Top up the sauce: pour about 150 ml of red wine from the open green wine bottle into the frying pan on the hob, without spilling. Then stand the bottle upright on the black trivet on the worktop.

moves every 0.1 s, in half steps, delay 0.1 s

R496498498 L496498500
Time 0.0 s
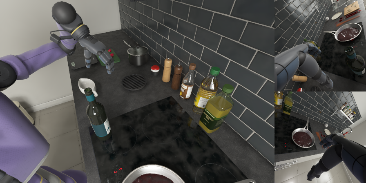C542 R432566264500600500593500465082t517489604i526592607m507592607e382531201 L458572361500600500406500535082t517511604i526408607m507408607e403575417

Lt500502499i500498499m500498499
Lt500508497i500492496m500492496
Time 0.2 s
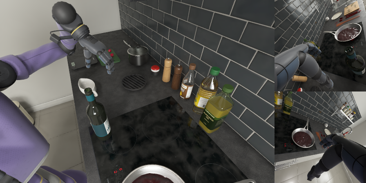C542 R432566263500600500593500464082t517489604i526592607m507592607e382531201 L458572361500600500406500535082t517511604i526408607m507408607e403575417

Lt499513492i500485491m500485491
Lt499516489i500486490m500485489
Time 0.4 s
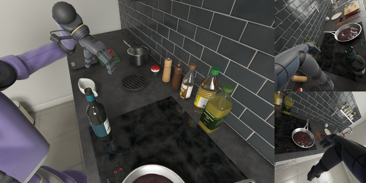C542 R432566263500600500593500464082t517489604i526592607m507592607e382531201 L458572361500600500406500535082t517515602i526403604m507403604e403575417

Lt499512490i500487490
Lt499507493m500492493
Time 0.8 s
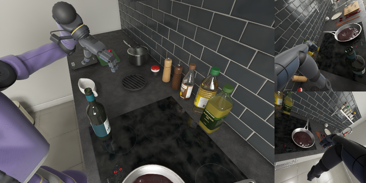C542 R432566263500600500593500464082t517489604i526592607m507592607e382531201 L458572361500600500406500535082t515530592i526388593m507388593e403575417

Lt502501499
L496498498
L496504498498502504500
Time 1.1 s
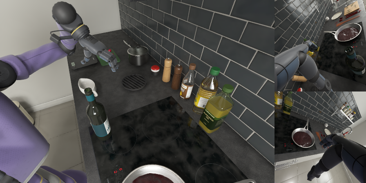C542 R432566263500600500593500464082t517489604i526592607m507592607e382531201 L458572361500600500406500535082t517531590i526387592m507387592e403575417

L498516496495506514500
L500530494491512521500
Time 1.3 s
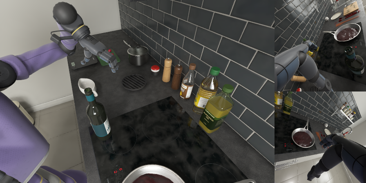C542 R432566263500600500593500465082t517489604i526592607m507592607e382531201 L458573361498600499407498536082t517531590i526387592m507387592e403575417

L501540492484516529500e506518494
L499550490479518537500e509524493
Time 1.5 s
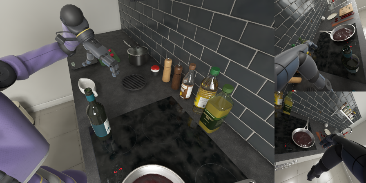C542 R432566263500600500593500465082t517489604i526592607m507592607e382531201 L458577360488599495409491541082t517531590i526387592m507387592e403576417

L499554490473520540500e507528492
L499558488467522544500e511532489
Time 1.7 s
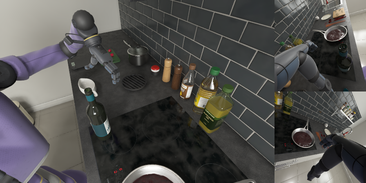C542 R432566263500600500593500465082t517489604i526592607m507592607e382531201 L458582359474596488414482548082t517531590i526387592m507387592e404579416

L499562488461520545500e509536489
L499562488455518545500e507540486
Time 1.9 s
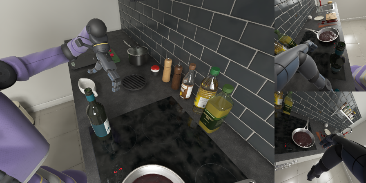C542 R432566263500600500594500465082t517489604i526592607m507592607e382531201 L458589357457588479422476558082t517531590i526387592m507387592e405582415

L501560490451514543500e505544484
L504560494447508540500e505544484
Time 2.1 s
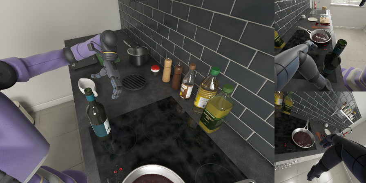C542 R432566263500600500593500465082t517489604i526592607m507592607e382531201 L458595356441574468431475567082t517531590i526387592m507387592e406586414

L506560498445502536500e503546484
L510558503448496532500e501546482
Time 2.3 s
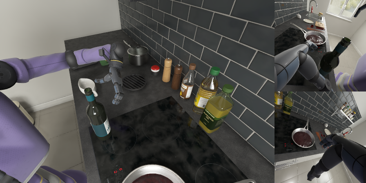C542 R432566263500600500593500465082t517489604i526592607m507592607e382531201 L459603355429552453436481575082t517531590i526387592m507387592e406593412

L513558509450488529500e499542482
L513558513454484525500e497540484
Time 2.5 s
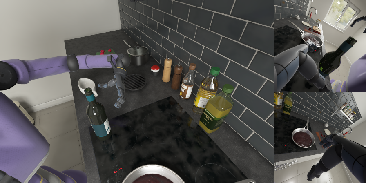C542 R432566263500600500593500465082t517489604i526592607m507592607e382531201 L460607355426539445436486576082t517531590i526387592m507387592e406595411

L513556517461480519500e497540484
L513552517467480516500e497534484
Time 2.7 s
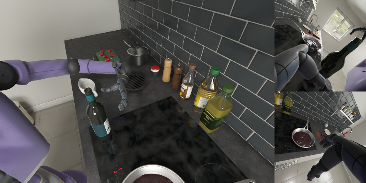C542 R432566263500600500593500465082t517489604i526592607m507592607e382531201 L462613357427522435432493573082t517531590i526387592m507387592e405600409

L509546517475480512500e497526488
L507540517481482511500e497522490
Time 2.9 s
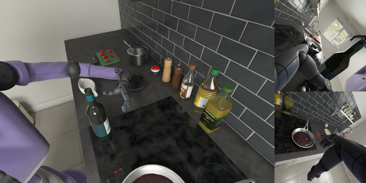C542 R432566263500600500593500465082t517489604i526592607m507592607e382531201 L464619359432510428427498568082t517531590i526387592m507387592e405603408

L503530514485486507500e497518490
L501516508492490503500e498512494
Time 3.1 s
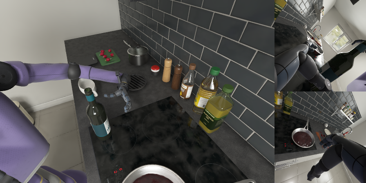C542 R432566263500600500593500465082t517489604i526592607m507592607e382531201 L465623361436503423423499564082t517531590i526387592m507387592e404606407

L498506502e500506496
Le502502496
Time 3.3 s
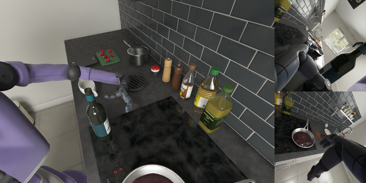C542 R432566263500600500593500465082t517489604i526592607m507592607e382531201 L466625361439500421421500561082t517531590i526387592m507387592e403607406

L496496498500500500500
hold
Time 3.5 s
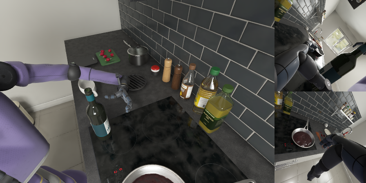C542 R432566263500600500593500464082t517489604i526592607m507592607e382531201 L466625361439500421421500561082t517531590i526387592m507387592e403607406

hold
hold
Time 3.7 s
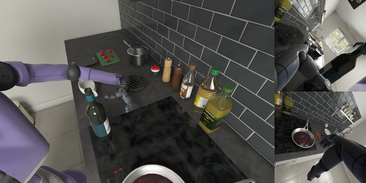C542 R432566263500600500593500465082t517489604i526592607m507592607e382531201 L466625361439500421421500561082t517531590i526387592m507387592e403607406

hold
L494494498
L494492498
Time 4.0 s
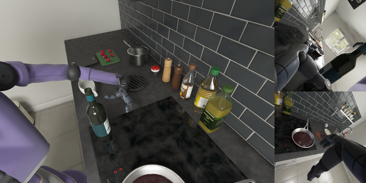C542 R432566263500600500593500465082t517489604i526592607m507592607e382531201 L466625361439500421421500561082t517531590i526387592m507387592e403607406

hold
hold
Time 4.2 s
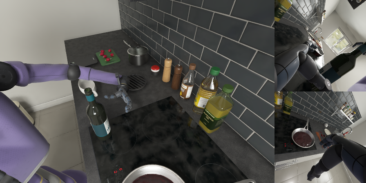C542 R432566263500600500593500465082t517489604i526592607m507592607e382531201 L465624361439500421421500561082t517531590i526387592m507387592e403607407

Li500501501m500501501
L492498493t500498501i500502501
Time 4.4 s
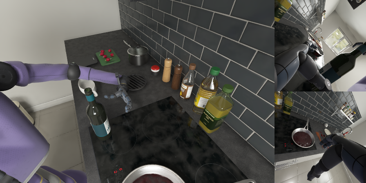C542 R432566263500600500593500465082t517489604i526592607m507592607e382531201 L465624361439500421421500561082t517531590i526387592m507387592e403607407

L485500485t500492506i500507504m500504502
L476504472t500496504i500505504m500505504e480518503
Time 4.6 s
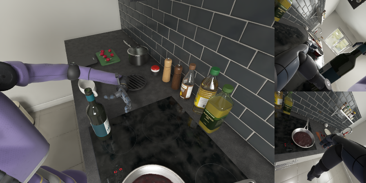C542 R432566263500600500593500465082t517489604i526592607m507592607e382531201 L464624360439500421421500561082t517528592i526389593m507389593e402607407

L469506462e470528500
L461510453i500503503m500503503e464536496
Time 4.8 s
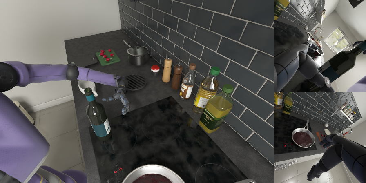C542 R432566263500600500593500465082t517489604i526592607m507592607e382531201 L462625357439500421421500561082t517526594i526392595m507392595e400608408

L457510449t500497503i500504503m500504503e460538493
L456512447t500493505i500504503m500504503e459544487
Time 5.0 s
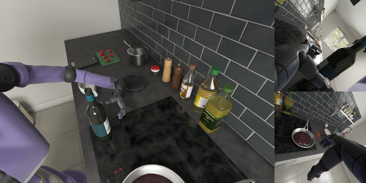C542 R432566263500600500593500465082t517489604i526592607m507592607e382531201 L458627352439500421421500561082t517526595i526394597m507394597e396611408

L458510447i500504503m500504503e461544483
L461506451t500493504i500504503m500504503e467532488
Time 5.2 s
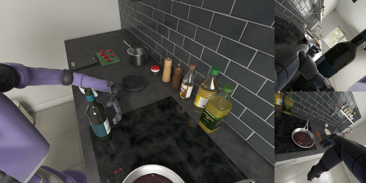C542 R432566263500600500593500464082t517489604i526592607m507592607e382531201 L454628346439500421421500561082t517522598i526396599m507396599e392616407

L465504457t500495503i500504503m500504503
L474500470t500501500i500504503m500504503
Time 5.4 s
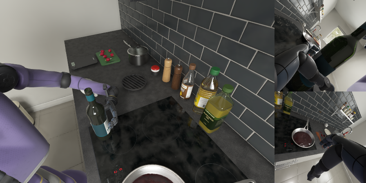C542 R432566263500600500593500465082t517489604i526592607m507592607e382531201 L450629341439500421421500561082t517518600i526399601m507399601e388620405

L481500481t499500500i500504503m500504503
hold
